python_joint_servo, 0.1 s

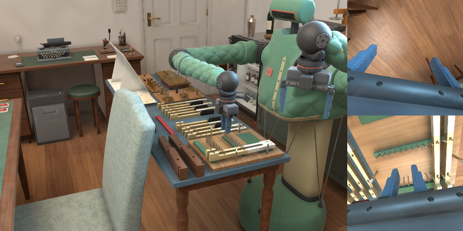R joints 93 -2 -87 94 -88 92 -84, 607 318 920, 0 1 -100, 0 100 1, 26. L joints 143 83 -115 92 96 -116 49, 597 751 1166, 0 0 -100, -64 77 0, 110. Torso joints 535. Camera 1269 1499 1557, -31 -86 -39, -94 35 -2
right.servo_j([1.615, -0.029, -1.519, 1.637, -1.537, 1.608, -1.472])
right.gripper.move(0.026)
left.servo_j([2.488, 1.450, -2.008, 1.603, 1.683, -2.030, 0.851])
left.gripper.move(0.110)
torso.move(0.535)

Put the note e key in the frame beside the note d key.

right.servo_j([1.613, 0.061, -1.516, 1.735, -1.529, 1.614, -1.464])
left.servo_j([2.488, 1.451, -2.008, 1.602, 1.682, -2.030, 0.849])
